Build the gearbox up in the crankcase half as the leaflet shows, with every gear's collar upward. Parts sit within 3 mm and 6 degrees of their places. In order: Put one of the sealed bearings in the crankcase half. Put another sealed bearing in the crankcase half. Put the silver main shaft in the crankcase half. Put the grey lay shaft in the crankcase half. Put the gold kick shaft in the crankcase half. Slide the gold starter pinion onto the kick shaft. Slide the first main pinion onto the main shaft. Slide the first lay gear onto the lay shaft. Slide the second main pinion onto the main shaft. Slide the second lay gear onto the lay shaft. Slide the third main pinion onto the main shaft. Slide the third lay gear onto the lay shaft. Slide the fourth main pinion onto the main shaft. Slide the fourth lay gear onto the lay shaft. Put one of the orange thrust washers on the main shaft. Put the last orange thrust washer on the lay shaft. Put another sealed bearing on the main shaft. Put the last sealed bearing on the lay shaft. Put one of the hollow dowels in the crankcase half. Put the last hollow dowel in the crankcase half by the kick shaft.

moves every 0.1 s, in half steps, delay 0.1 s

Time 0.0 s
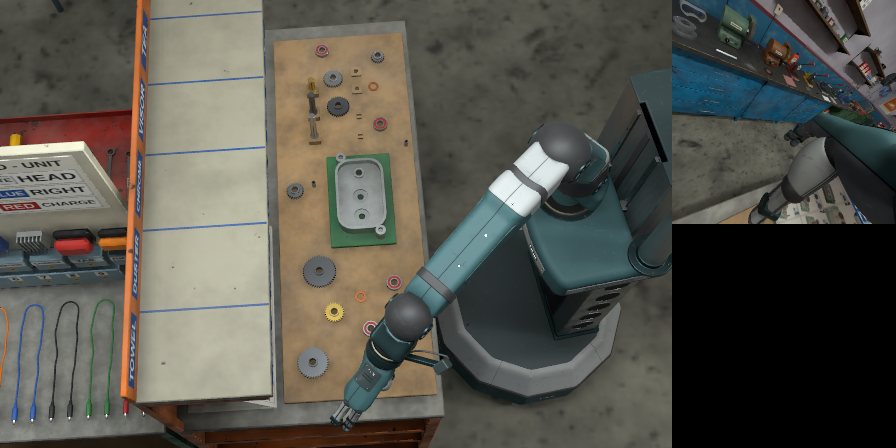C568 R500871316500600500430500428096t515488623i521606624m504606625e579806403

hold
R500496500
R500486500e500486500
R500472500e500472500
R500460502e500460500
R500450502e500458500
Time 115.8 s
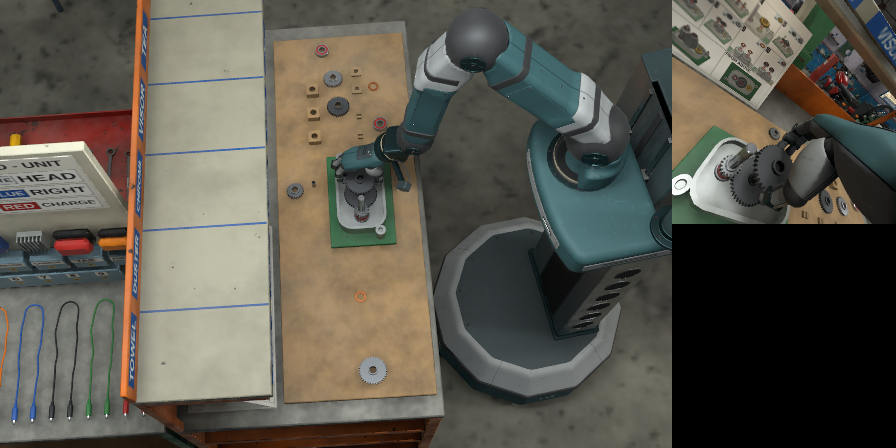C568 R497924447500600500402500518059t515508625i524582625m506582625e546785442

hold
hold
R500512500
R500530500
R500548500
R500554502
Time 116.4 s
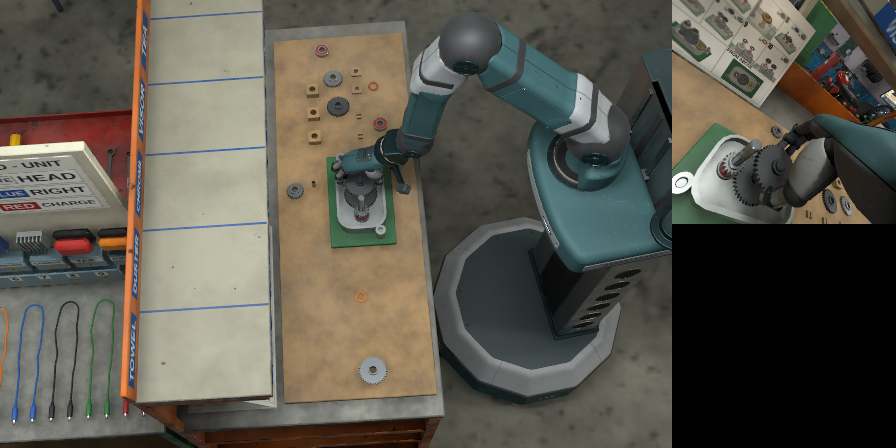C568 R497928447500600500402500518059t515508625i524582625m506582625e543788442

R500550500
R500540500t501509500i499496500m500496500
R502522500t500503500i500499500m500499500
Rt500499500i500501500m500501500
Rt500497500i500503500m500503500
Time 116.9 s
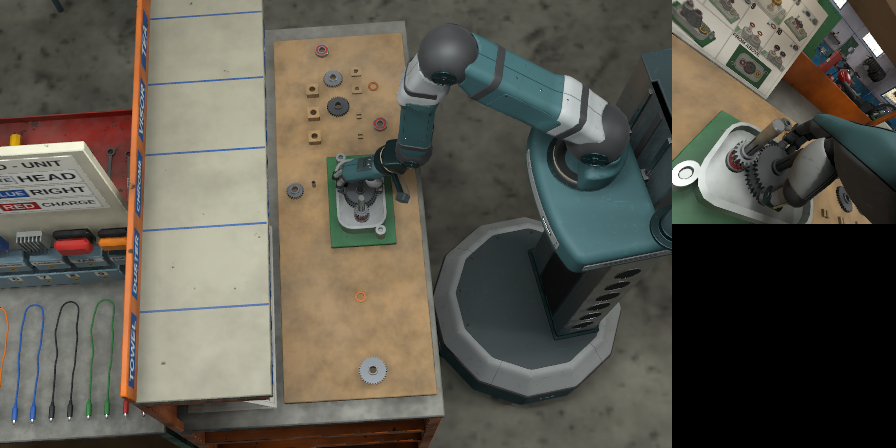C568 R497938447500600500402500518061t515507625i524582625m506583625e536798444

R500498500t500495500i500505500m500505500
Rt500493500i500509500m500508500
Rt500497500i500507500
Ri500504500
Rm500501500
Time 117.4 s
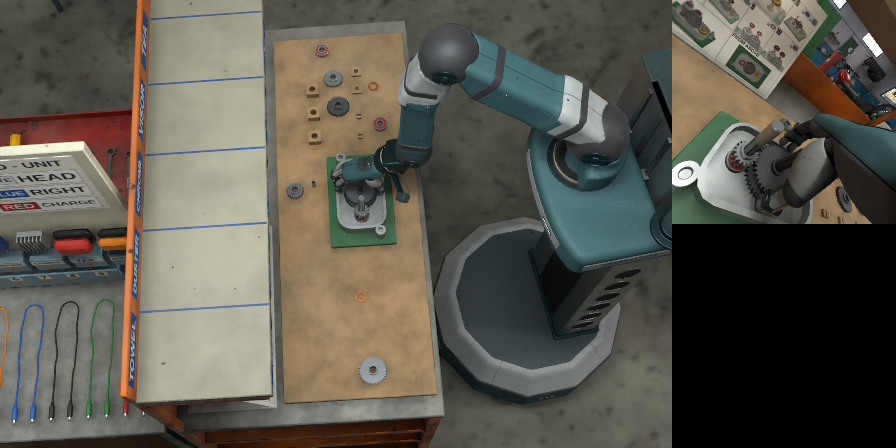C568 R497938447500600500402500518075t515501625i524592626m506591625e536798444

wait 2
R500478500
R500454500t500505500i500495500m500494500
R498426500t500511500i500489500m500488500
R492412502t500511500i500489500
R464424505t500501500i499500500m500499500
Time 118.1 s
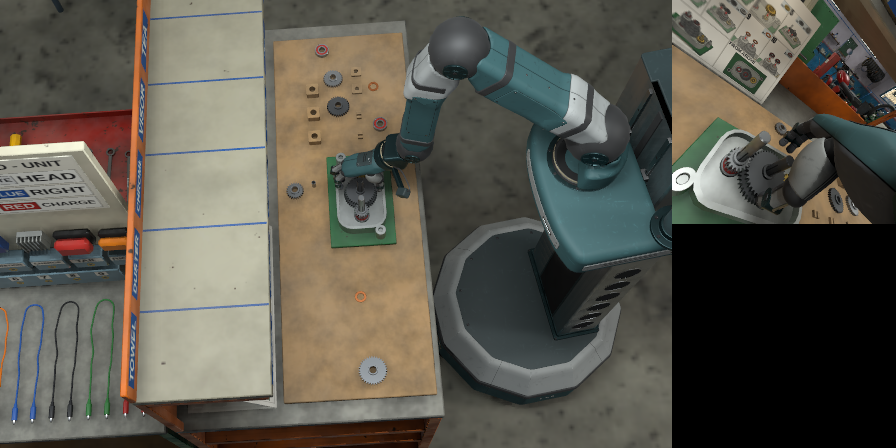C568 R497930447500600500402500518066t515506625i524587626m506586626e541790443

R436454510t500506500i499498500m500497500
R410494512t500499500i500499500m500499500
R400524515t500504499i500495499m500496499
R406554514t500502500i500497500m500499500
R416572512t500504500i500499500m500498500
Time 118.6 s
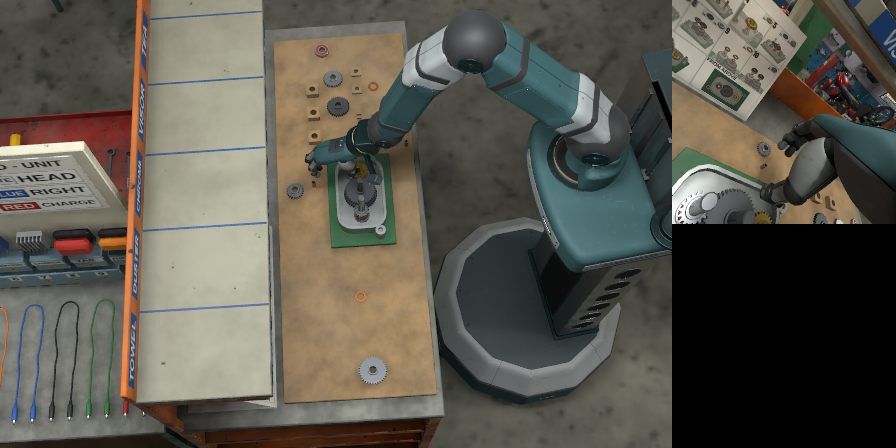C568 R480921450500600500402500518053t515512625i524581625m506580625e543788442

R422582512t500499500m500500501
R426582512t500499500
R444568509t500499500m500501500
R464552505
R484528502
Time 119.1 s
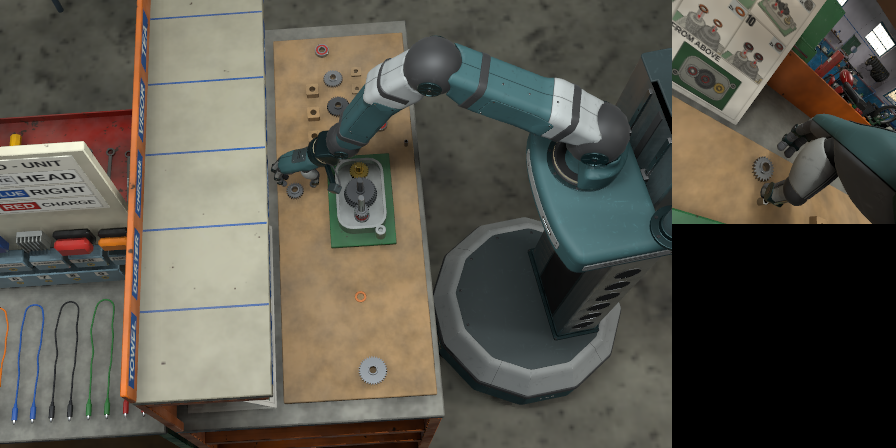C568 R461940453501600500402501518051t515514624i524580625m506579626e530809445

hold
hold
R500500500
hold
hold
hold
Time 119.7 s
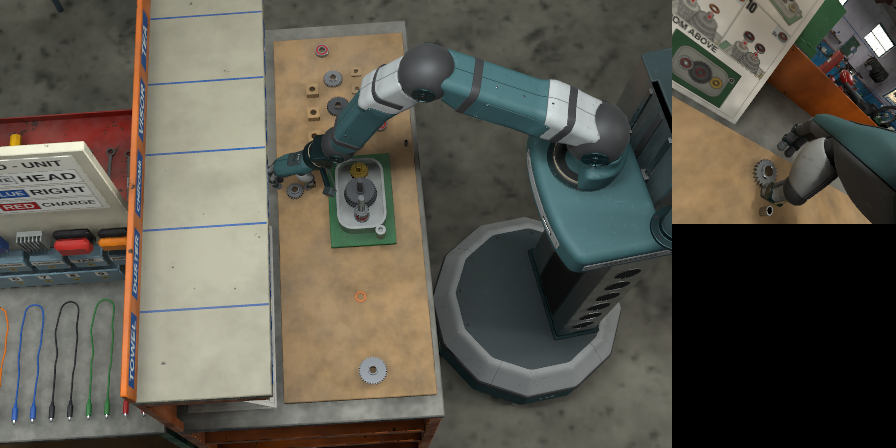C568 R459944453500600500402500518051t515514624i524580625m506580626e528813445

R500514500
R500528500
R500536500
R500532500
R500524500
R500514500
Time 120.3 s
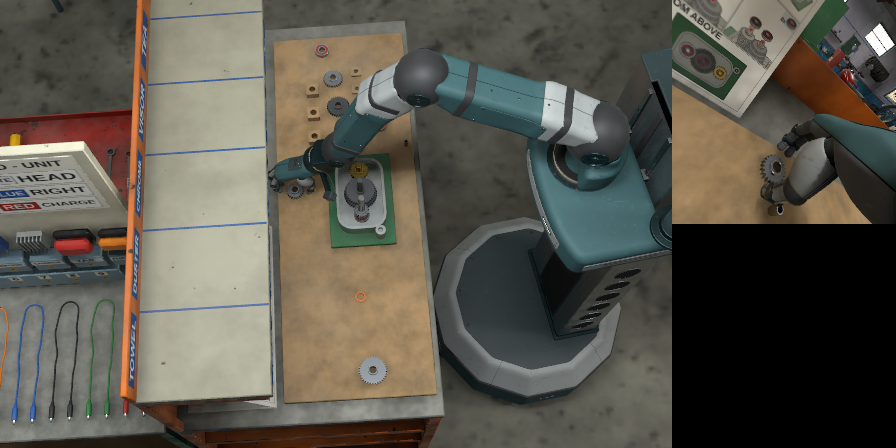C568 R459950453500600500402500518051t515514624i524580625m506580626e526818445

R500508500
hold
hold
Rt500506500i500494500m500494500
Rt500512500i500488500m500488500
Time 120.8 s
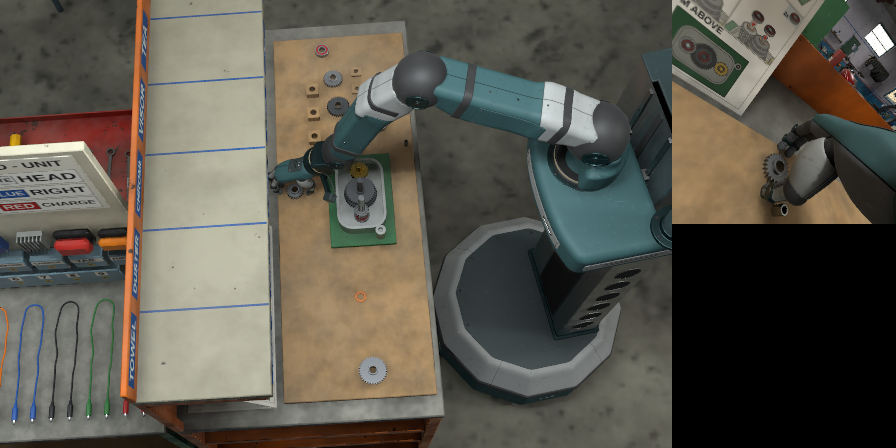C568 R458951453500600500402500518051t515514624i524580625m506579625e526819445

Ri500488500
Rt500512500i500489500m500490500
R500504500t500511500m501500500
Rt501504499i500499500m500499500
Rt501508498i499498499m500498499
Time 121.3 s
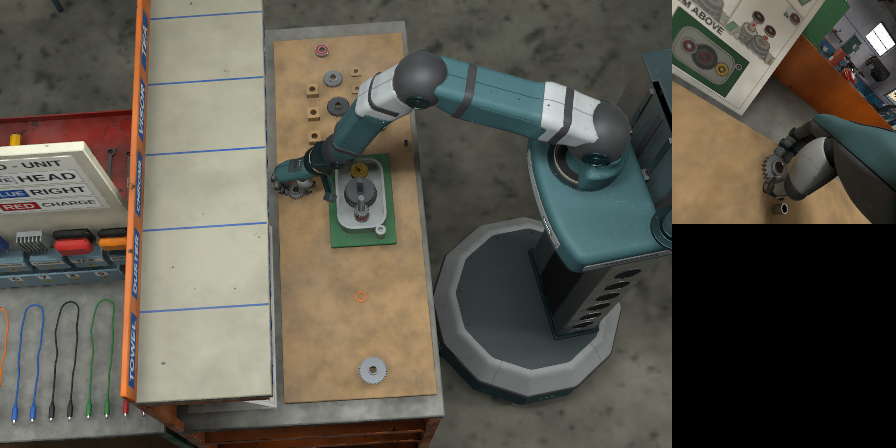C568 R459951453500600500402501518033t514520626i524567626m507568626e526819445

hold
R500502502t501511498i499495499m500494499
R500498502m500495499
R500494502i500494499
R500486500
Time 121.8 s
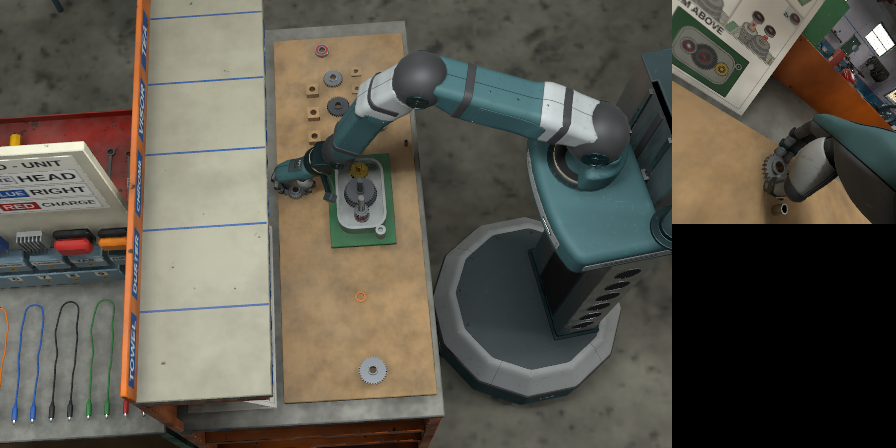C568 R459951453500600500402500518031t515521625i524567626m507567626e526819445

R500480500
R500480500
R500482500
hold
R500496500
